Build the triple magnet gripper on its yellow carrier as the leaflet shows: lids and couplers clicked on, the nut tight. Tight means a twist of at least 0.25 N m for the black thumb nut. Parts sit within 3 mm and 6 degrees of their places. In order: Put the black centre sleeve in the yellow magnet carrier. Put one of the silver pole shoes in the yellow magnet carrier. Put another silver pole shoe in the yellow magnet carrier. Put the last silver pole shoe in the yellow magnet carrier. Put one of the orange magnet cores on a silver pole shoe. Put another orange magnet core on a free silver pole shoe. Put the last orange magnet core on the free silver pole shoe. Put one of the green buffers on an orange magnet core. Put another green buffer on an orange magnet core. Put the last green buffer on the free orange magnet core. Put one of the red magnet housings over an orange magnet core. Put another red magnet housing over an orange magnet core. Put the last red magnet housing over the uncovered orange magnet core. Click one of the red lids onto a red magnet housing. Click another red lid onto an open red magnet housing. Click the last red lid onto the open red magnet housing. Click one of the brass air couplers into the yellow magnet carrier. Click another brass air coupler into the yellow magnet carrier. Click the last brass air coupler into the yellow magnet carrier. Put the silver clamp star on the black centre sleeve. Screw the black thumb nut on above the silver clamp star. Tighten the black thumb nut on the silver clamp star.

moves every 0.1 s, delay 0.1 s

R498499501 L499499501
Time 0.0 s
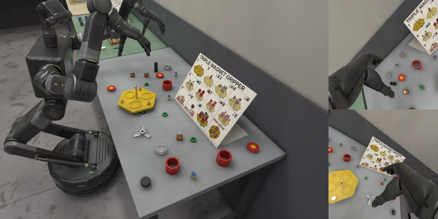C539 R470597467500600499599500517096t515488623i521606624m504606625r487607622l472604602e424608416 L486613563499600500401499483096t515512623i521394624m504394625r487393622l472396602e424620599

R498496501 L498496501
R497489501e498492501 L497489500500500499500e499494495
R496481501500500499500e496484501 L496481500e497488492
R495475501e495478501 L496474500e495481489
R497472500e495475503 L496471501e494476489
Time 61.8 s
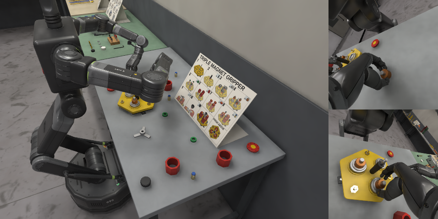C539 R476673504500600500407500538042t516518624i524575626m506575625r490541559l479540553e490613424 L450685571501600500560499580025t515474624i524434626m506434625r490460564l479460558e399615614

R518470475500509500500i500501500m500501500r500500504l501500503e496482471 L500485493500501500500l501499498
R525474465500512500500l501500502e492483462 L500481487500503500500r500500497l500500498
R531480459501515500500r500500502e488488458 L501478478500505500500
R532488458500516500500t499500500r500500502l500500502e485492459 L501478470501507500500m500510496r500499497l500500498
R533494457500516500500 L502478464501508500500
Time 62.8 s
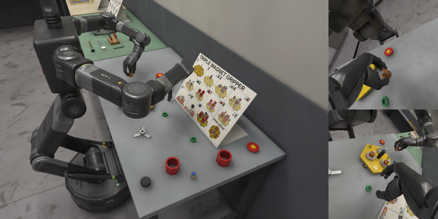C539 R504659468500600501434500576046t515516624i524577626m506577625r490540566l479539559e478604391 L451669546501600500576499566024t515474624i524435626m506435625r490459557l478459552e414610607

R531507458500516500500 L501489458500509500500e530498475
R531508459500516500500 L501490458500510500500e529499473
R531510459499516499500 L501491459499510500500e529500470
R531512459499516499500 L502492460499510500500e527499469
R530515460499516500500 L501496464500509500500e524500469
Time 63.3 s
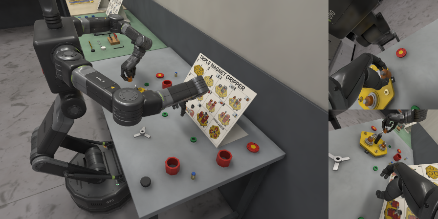C539 R519663448500600501456499590046t515516624i524577626m506577625r490540566l479539559e472604384 L452665526500600501585499553024t514474624i524435626m506435625r490458556l478459551e429610594

R529516462500515499500 L500499467500508500500e520501471
R525519467500513499500 L499503474499506500500
R520520473499510499500 L499506481499504499500
R512521483499507500500 L499511490500503499500
R505520493 L499514498
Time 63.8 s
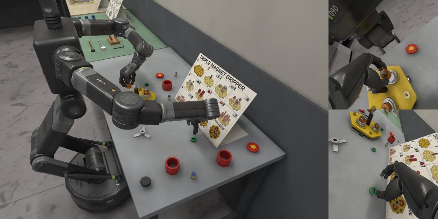C539 R535674427500600500483500599046t515516624i524577626m506577625r490540566l479539559e472608384 L453665508500600500592500540024t514474624i524435626m506435625r490458556l478459551e438611580

R501516499 L499512501
R499511500 L499507501
L499502500
hold
hold
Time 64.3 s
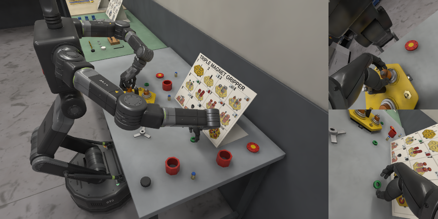C539 R537682425500600500486500599046t515516624i524577626m506577625r490540566l479539559e473611386 L453670507501600501592499538024t514474624i524435626m506435625r490458556l478459551e438614579

R499499501 L499499501
hold
hold
hold
L498499502
hold
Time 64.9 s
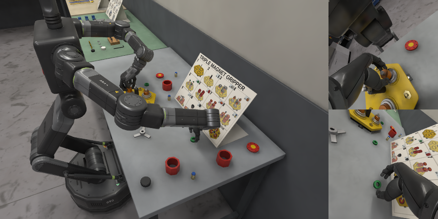C539 R537682425500600500486500599046t515516624i524577626m506577625r490540566l479539559e473611386 L453671507501600501592499539024t514474624i524435626m506435625r490458556l478459551e438614579

hold
hold
R498499500 L498500500
R498501500 L498502500
R498504501 L499503501
R499507501 L499503501
